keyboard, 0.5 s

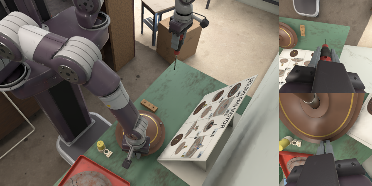R -14 808 308, -1 100 0, 99 1 -15, 8. L 161 594 708, 0 100 0, 67 0 74, 33. Base. Camera 865, 0 80 60, 100 0 0

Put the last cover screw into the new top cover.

R> r1 z11 L> x10
